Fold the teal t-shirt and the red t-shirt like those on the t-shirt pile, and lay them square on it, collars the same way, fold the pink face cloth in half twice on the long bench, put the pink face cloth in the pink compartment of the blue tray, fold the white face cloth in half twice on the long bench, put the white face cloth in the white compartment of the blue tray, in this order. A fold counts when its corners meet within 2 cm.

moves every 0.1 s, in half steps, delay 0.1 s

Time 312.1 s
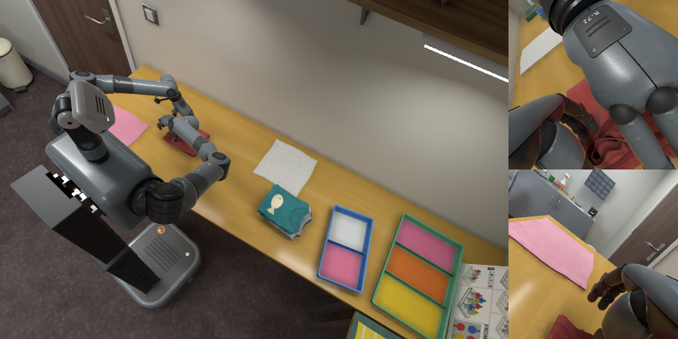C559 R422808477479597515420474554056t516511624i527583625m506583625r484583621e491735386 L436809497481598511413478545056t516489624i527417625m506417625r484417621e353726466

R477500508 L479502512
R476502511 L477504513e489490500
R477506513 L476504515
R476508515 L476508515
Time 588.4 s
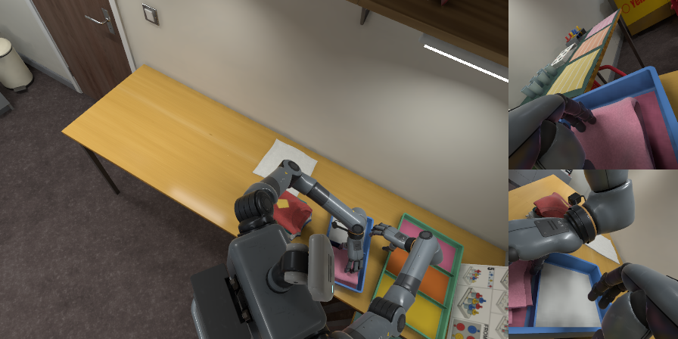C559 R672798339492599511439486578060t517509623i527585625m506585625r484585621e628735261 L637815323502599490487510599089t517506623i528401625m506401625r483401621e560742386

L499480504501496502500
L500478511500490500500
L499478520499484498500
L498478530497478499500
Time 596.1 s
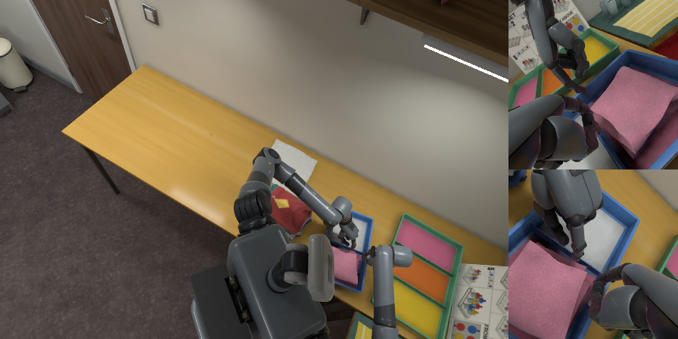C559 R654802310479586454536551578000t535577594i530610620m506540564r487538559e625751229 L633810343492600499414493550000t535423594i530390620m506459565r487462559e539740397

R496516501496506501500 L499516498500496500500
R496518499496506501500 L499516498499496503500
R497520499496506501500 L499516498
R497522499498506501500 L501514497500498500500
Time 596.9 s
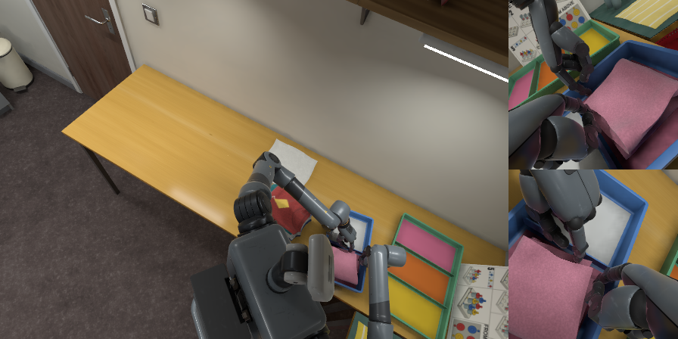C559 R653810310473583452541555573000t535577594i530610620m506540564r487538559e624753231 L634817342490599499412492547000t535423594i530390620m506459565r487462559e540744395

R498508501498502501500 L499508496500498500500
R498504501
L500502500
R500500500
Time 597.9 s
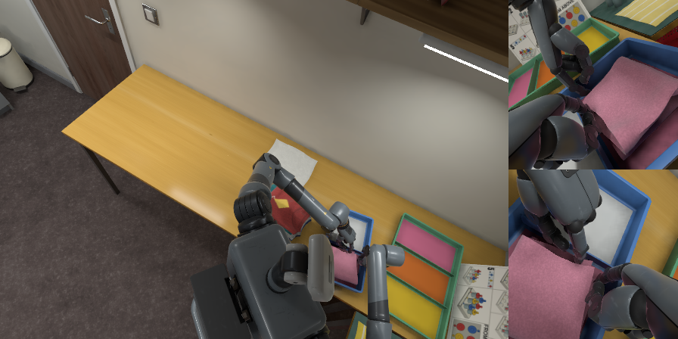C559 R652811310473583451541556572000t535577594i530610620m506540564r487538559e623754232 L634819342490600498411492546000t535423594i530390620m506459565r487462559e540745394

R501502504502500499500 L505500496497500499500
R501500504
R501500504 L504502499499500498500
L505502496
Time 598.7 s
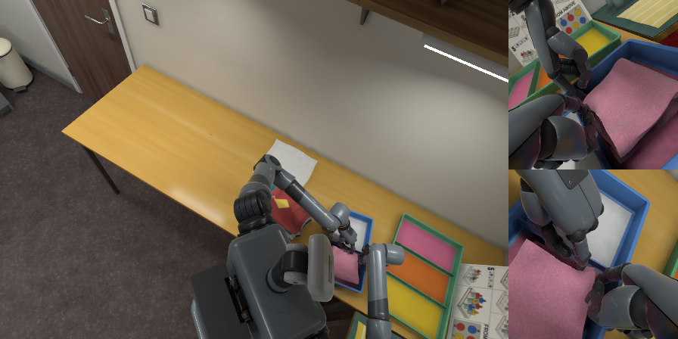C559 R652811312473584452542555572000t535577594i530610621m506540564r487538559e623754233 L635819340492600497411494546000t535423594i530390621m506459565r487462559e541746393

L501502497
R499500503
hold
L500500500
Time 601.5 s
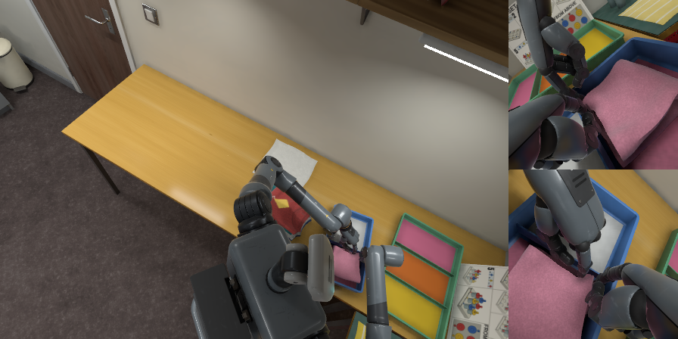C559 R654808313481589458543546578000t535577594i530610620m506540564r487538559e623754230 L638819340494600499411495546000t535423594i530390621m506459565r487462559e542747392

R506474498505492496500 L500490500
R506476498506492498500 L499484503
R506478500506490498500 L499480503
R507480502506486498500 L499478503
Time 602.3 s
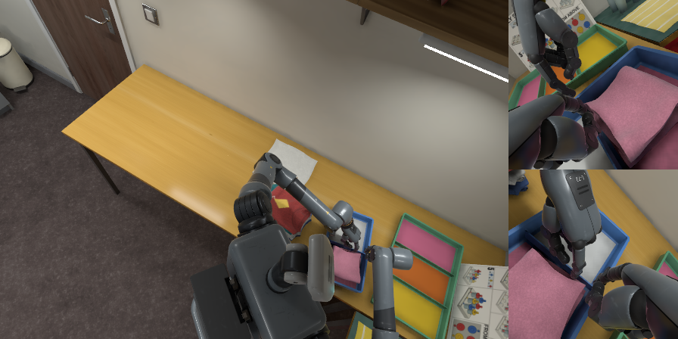C559 R658799314492593464529537588000t535577594i530610620m506540564r487538559e625751226 L638813341495600500411496546000t535423594i530390621m506459565r487462559e541744394

R525486516515472499500 L478474516497508492500
R524488519515470499500 L476474522497510491500
R521490518515470501500 L474474522497512491500
R520492518515470501500 L474478522497510491500e467462521
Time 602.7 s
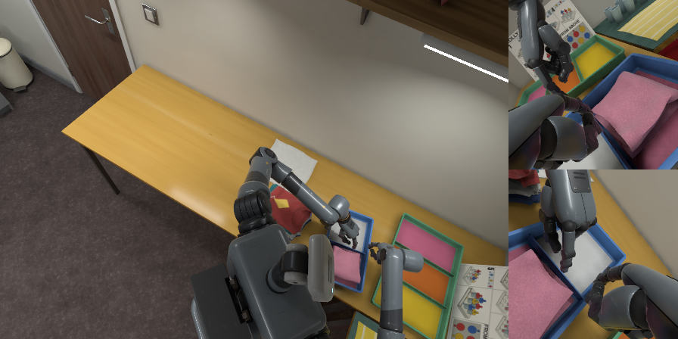C559 R663796318499596473510527596000t535577594i530610620m506540564r487538559e627749226 L634807345501600498414502551000t535423594i530390621m506459565r487462559e535739398

R518496519515470501500 L477480519497508491500
R516498522516470503500 L481486513498508494500
R516498526516470503500 L486492509499506496500
R514500531518470502500 L494496507
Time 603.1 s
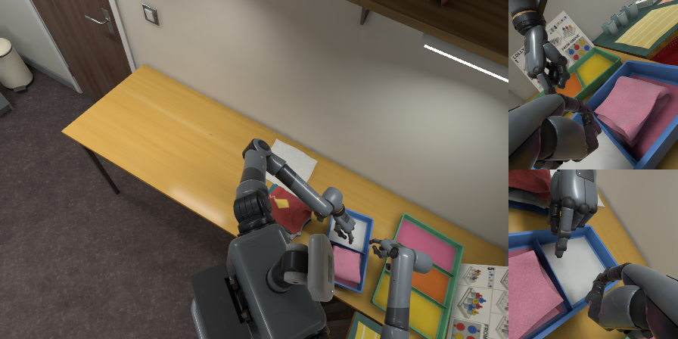C559 R668795322502599484488516598000t535577594i530610620m506540564r487538559e628747230 L629803348507600496418508557000t535423594i530390621m506459565r487462559e528732402

R512506532517468505500
R513506536517468506500
R513506536517468506500
R510506533515468507500
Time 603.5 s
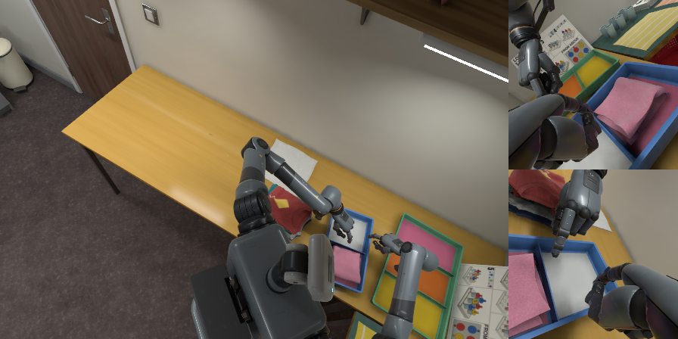C559 R670796330501600497465503594000t535577594i530610620m506540564r487538559e629745239 L628802349508600496419509558000t535423594i530390621m506459565r487462559e527731402

R509504531515470505500
R508504529513474506500
R507504525511480507500
R505502519508486504500
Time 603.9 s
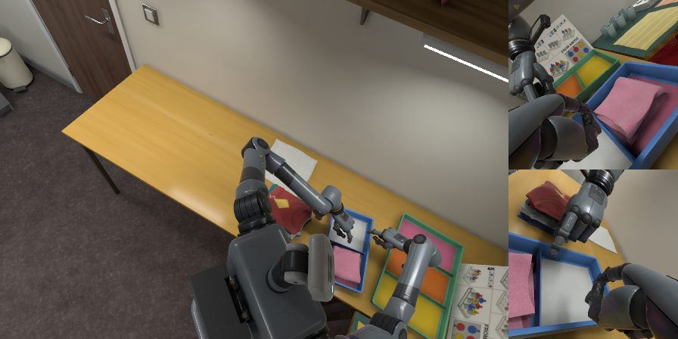C559 R672797337495600508445491583000t535577594i530610620m506540564r487538559e629739253 L628802349508600496419509558000t535423594i530390621m506459565r487462559e527731402

R502502510503490501500
hold
hold
R502500499500500500500
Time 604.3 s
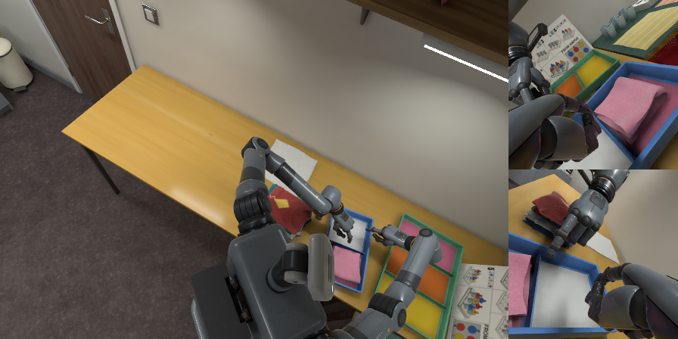C559 R672798341492599511439487578000t535577594i530610620m506540564r487538559e628733264 L628802349508600496419509558000t535423594i530390621m506459565r487462559e527731402

hold
hold
L500500494501498502500
L501500485502498506500
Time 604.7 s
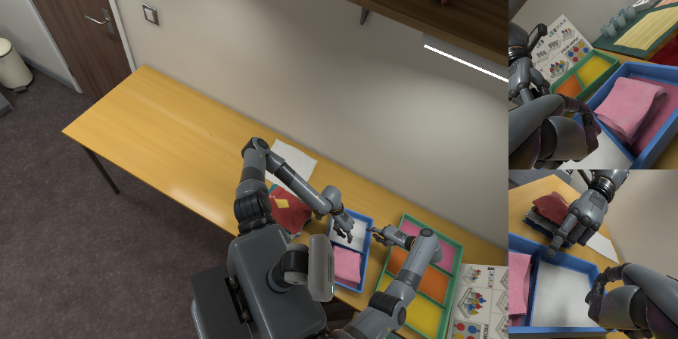C559 R673798341492599511439486578000t535577594i530610620m506540564r487538559e628732265 L628802349508600496419509558000t535423594i530390621m506459565r487462559e527731402

L502502471506496511500
L505504462509494514500
L507506455512494515500
L508506452513494517500
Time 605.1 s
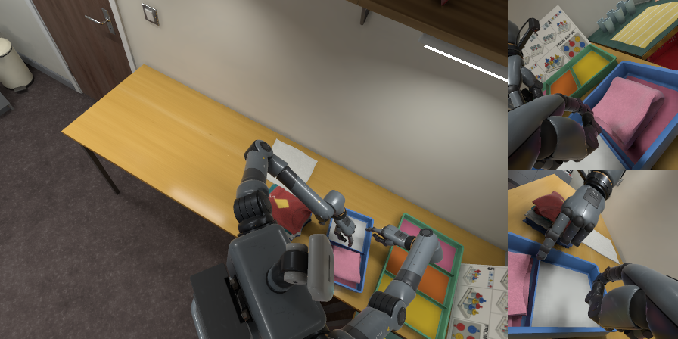C559 R673798341492599511439487578000t535577594i530610620m506540564r487538559e628732265 L629803344501600500417501556000t535423594i530390621m506459565r487462559e532735401

L506506451511494517500
L504508454511494517500
L504506464509496514500
L506506475509498512500
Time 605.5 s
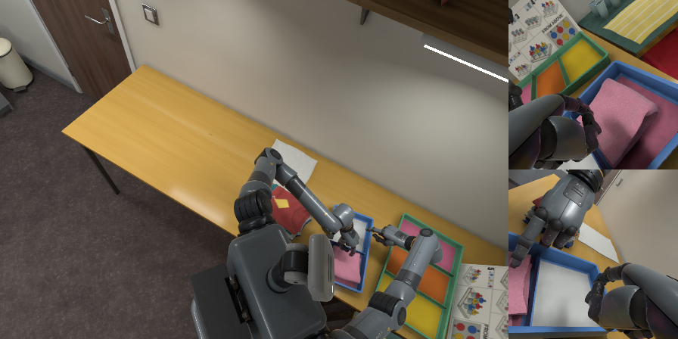C559 R673798340492599511439487578000t535577594i530610620m506540564r487538559e628732265 L629805334488599508415486551000t535423594i530390621m506459565r487462559e543740396

L505510483505498509500
L505514490503500508500
L502522495502500506500
L502524493504500505500
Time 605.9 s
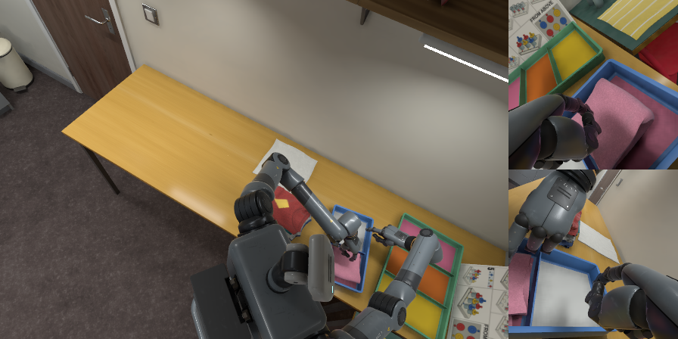C559 R673798340492599511439487578000t535577594i530610620m506540564r487538559e628732265 L630807331481597512416477549000t535423594i530390621m506459565r487462559e549741392

L502524495
L502522495501500504500
L501518497
L499512498
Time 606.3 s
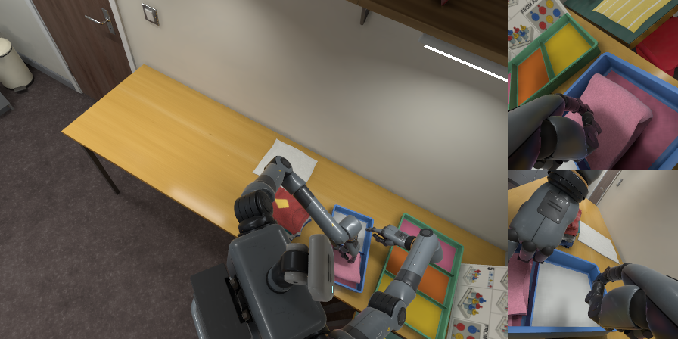C559 R673798340492599511439487578000t535577594i530610620m506540564r487538559e628732265 L630812330477596514417473549000t535423594i530390621m506459565r487462559e551744390

L497506499
L494502500
L489500500
L484500502
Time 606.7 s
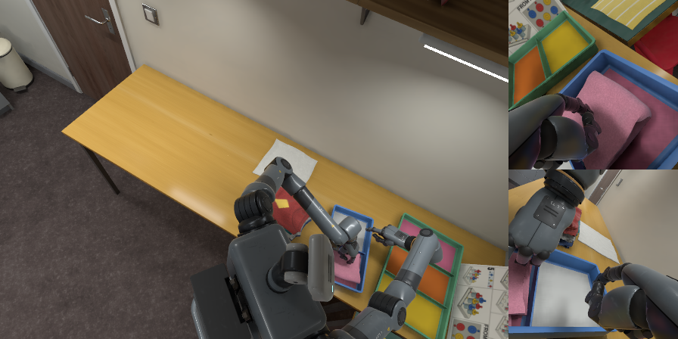C559 R673798341492599511439487578000t535577594i530610620m506540564r487538559e628732265 L630814329477596514417473549000t535423594i530390620m506459565r487462559e551744390

L482500502
L480500503
L481500505
L481500505
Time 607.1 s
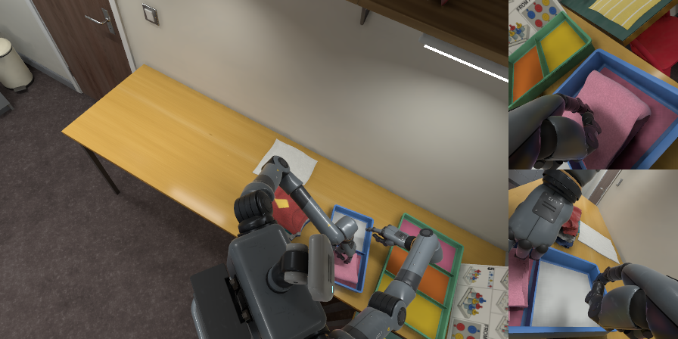C559 R673798340492599511439486578000t535577594i530610620m506540564r487538559e628732265 L626814330477596514417473549000t535423594i530390620m506459565r487462559e548744391

L483500506i500501500
L485498506
L488492507
L489484510499500498500i500501501
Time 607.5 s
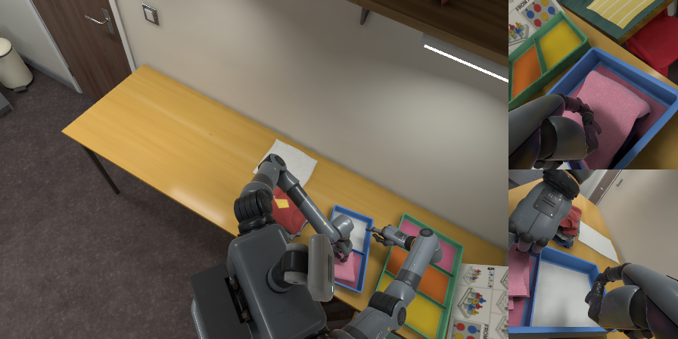C559 R673798341492599511439486578000t535577594i530610620m506540564r487538559e628732265 L623813331477596514417473549000t535423594i530390620m506459565r487462559e545744393

L488474513497500492500
L488466513495500491500i500499500
L487464516495500491500i500499500
L488466519494500489500
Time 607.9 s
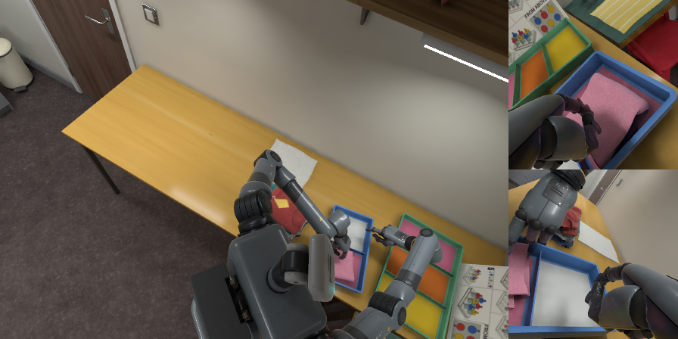C559 R673798340492599511439486578000t535577594i530610620m506540564r487538559e628732265 L620808333481598512416478549000t535423594i529391621m506459565r487462559e540741396

L490474525494500489500
L492478531491500488500
L489482540491500486500e452466520
L487484547493500486500e448458521
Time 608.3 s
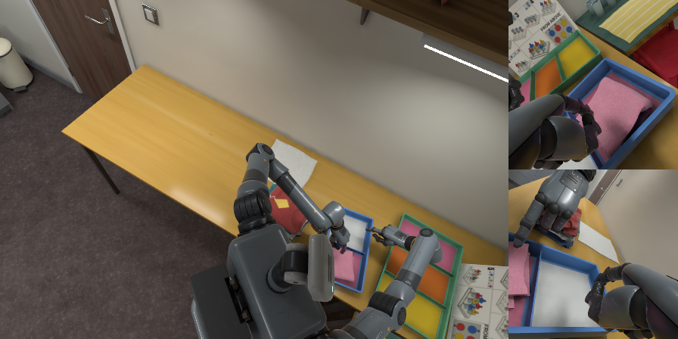C559 R673798340492599511439486578000t535577594i530610620m506540564r487538559e628732265 L619802338490599507414488550000t535423594i530390621m506459565r487462559e531736400

L487484552493500486500
L490486553490500484500
L491490550491500486500
L493490545493500488500
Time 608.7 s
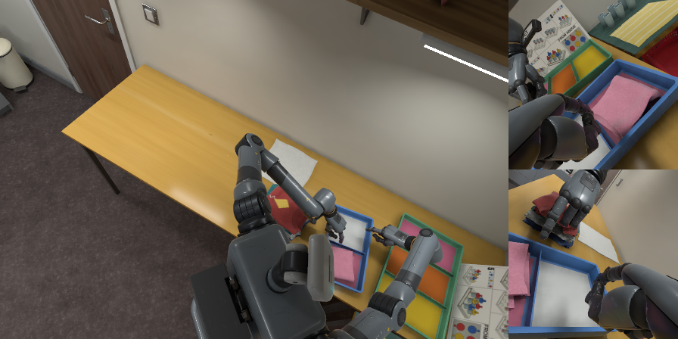C559 R673798340492599511439487578000t535577594i530610620m506540564r487538559e628732265 L616799349501600501414501551000t535423594i530390621m506459565r487462559e520727404

L495492534495500491500
L500496523496500495500
L500498513
hold
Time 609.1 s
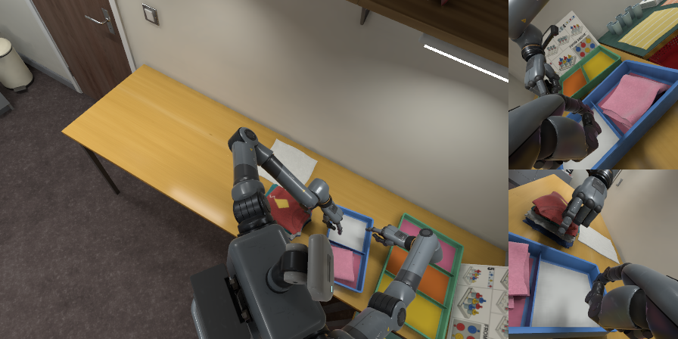C559 R673798341492599511439487578000t535577594i530610620m506540564r487538559e628732265 L616797356508600496414509550000t535423594i530390621m506459565r487462559e514720405

hold
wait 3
Rt500493508i500499501m500499504r500500501
Rt497473523i500498502m500500522r501497514
Rt490436531i500496503m500527552r500510545
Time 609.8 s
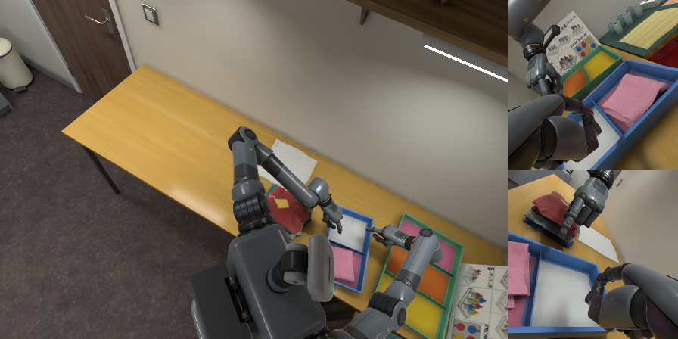C559 R673798341492599511439487578000t535576596i530610620m506540565r487538559e628732265 L616797357508600496414509550000t535423594i530390621m506459565r487462559e514720405

Rt486426521m500560554r497547560
Rt485440505m500558534r495564545
Rt490465495m500537508r495558516
Rm500519499
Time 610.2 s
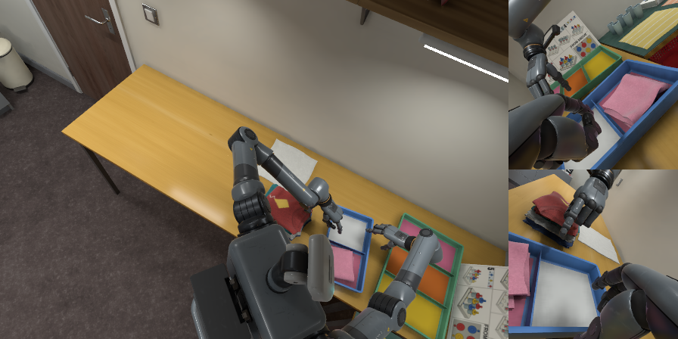C559 R673798340492599511439487578078t522503626i529606623m506588625r485576622e628732265 L616797357508600496414509550000t535423594i530390621m506459565r487462559e514720405

Rr499513497
hold
hold
hold
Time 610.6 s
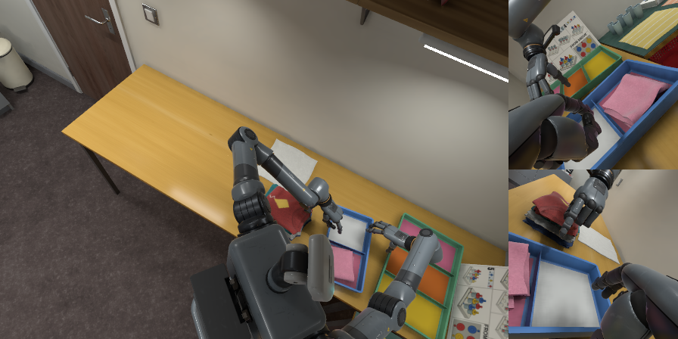C559 R673798341492599511439487578096t517487622i529606623m506607624r482607621e628732265 L616797357508600496414509550000t535423594i530390621m506459565r487462559e514720405

Lt500504505i500501500m500501502
Lt498524522i500502501m500502517r500503510
Lt492552531i500503502m500480548r500495538
Lt487575523i500503502m500451555r498464559
Lt485565507m500439539r495438549
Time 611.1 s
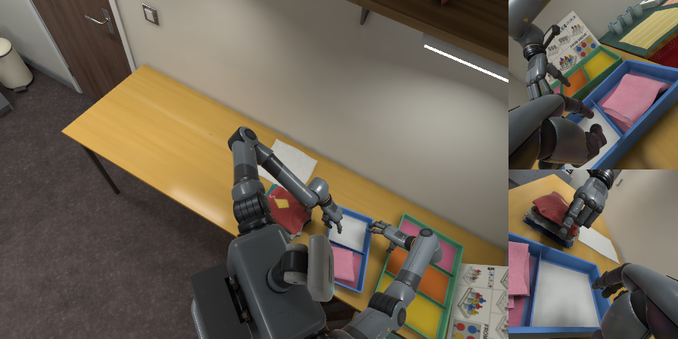C559 R673798341492599511439487578096t517487622i529606623m506607624r482607621e628732265 L616797357508600496414509550003t533445615i529391622m506461587r488466574e514720405

Lt489542497m500457513r495438522
Lm500476500r497463502
Lm500488498r498484498
Lt499503499m500493499
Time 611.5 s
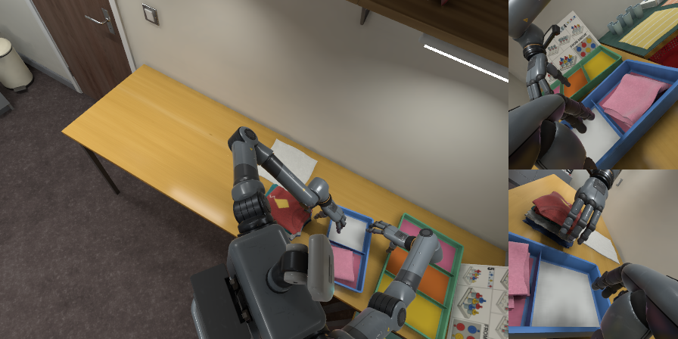C559 R673798341492599511439487578096t517487622i529606623m506607624r482607621e628732265 L616797357508600496414509550096t518510623i529393623m506400626r483399622e514720405

hold
hold
hold
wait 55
R497498499500504500500t500501501i500499501m500498500r500498500 L504496499499498498500t500497501i500503501m500503500r500502500
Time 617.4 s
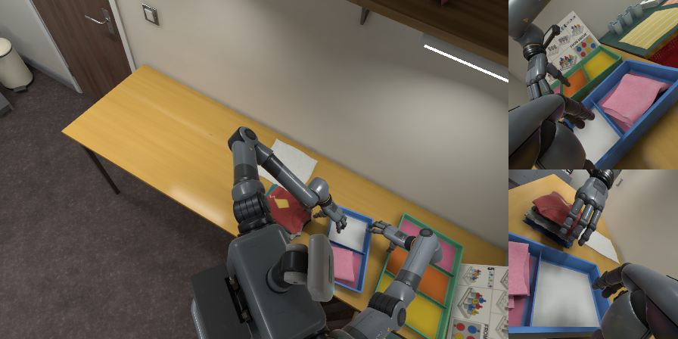C559 R673798341492599511439487578096t517487622i529606623m506607624r482607621e628732265 L616797357508600496414509550096t517513622i529393623m506393625r482394621e514720405

R494500496500506500500t500505501i500495501m500495500r500495500 L506492498499496498500t500490502i499508502
R491502493499512498500t500505501m500495500 L510488498499492498500i499509501m500505500r501507500
R483500495499516498500t500502500i500499500m500498500 L513482500499490498500t500491501i499509500m500507500
R478502493499520498500t500505501i500499499m500495500r501494500e500540430 L517478500499488496500t500493500i499511500m500512500r501510499
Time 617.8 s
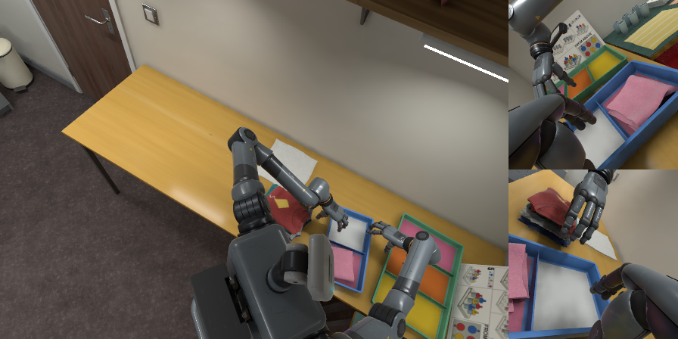C559 R671798340494599511444488582093t517491622i528598626m506603624r482602621e629738258 L617795357509599496412510547087t517504624i528403625m506397625r483399622e514721405

R475502494499524496500t500507501i500497499m500492500r501491500e497536429 L519478499499486496500t500493500i499511500m500512500r501510500
R472502493499528496500t500511501i499494498m500488500r501494500 L517480500499486496500t499490500i499513500m500512500r501511500
R468502493499530496500m500493500r501493500 L515480499499488496500t499487500i499511500m500512500r501512500
R468504488499530496500i499493499m500492500r501490500 L510484498499492496500t500488500i500505500m500512500r501511500
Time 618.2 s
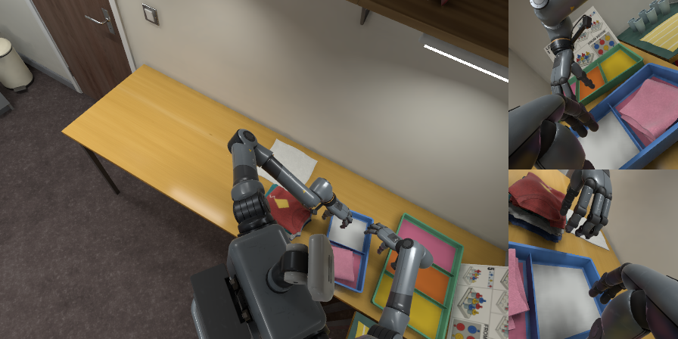C559 R666798338498599510460490591075t517501625i528592625m506593624r483594621e628746243 L621790357512599496408513538062t517494624i527417625m506412625r484411621e514723404

R469506486499530496500t499505498i499490500m500493500r501492500 L506490500499496498500t500496500i500504500m500505500r500505500
R472504487499532496500t499509499i499488500m500489500r501490500 L504494501500498500500t500497500i500502500m500504500r500505500
R474504486497530499500t500512500i499494500m500488500 Li500502500m500501500
R477506483499528498500t500512500i500495500m500495500 L500500500t501488498i499507499m500504499
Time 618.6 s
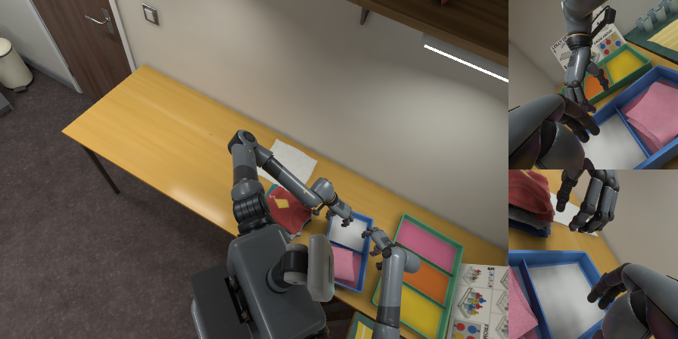C559 R660799335503600508482492598056t517509623i527580625m506582624r484583621e625752230 L623788357513599496407514535047t517486624i526422625m506421625r485421621e514724404

R480506482499526498500t500506500i500495500m500495500r500495500 Lt500499500i500501500m500501500
R482508479499526496500t500503500m500495500r500495500 Li500498500
R484510478499526496500t500503500i500495500r500495500
R483512476499526498500t500503500i500495500m500495500r500495500
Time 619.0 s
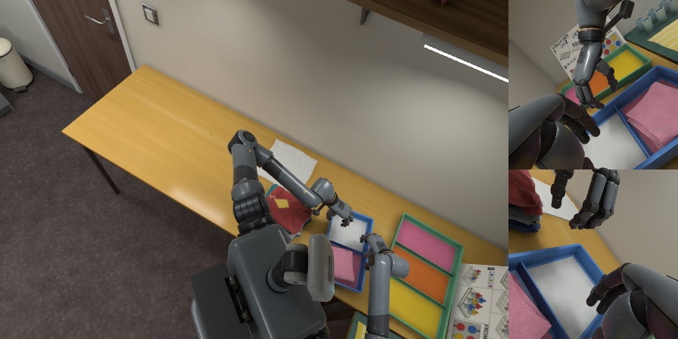C559 R656801331507600506502493600041t517517623i526575625m506574624r485576621e620757223 L623788357513599496407514535043t517483624i526423625m506423624r485422621e514724404

R484512474499526496500t500504500i500495500m500495500r500495500
R486512473499526496500t500504500i500496500r500495500
R484514474499526496500t500504500i500497500m500497500r500496500
R487516477499524496500t500504500i500498500r500497500
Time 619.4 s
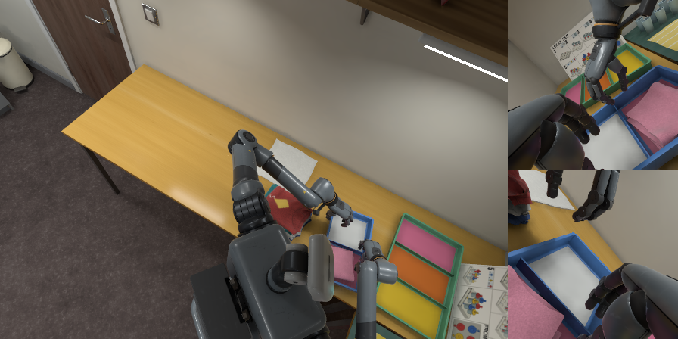C559 R653803325510599504522493597031t517522623i526569625m506569624r485570621e613762217 L623788357513599496407514535045t517484624i526422625m506423625r485422621e514724404

R489516483497520497500t500504500i500498500r500498500
R491514488497514499500t500507498i500496499m500498499
R493514492500508500500t500501500i500499500m500499500
R496514495500504500500t500505499i500497500m500498500
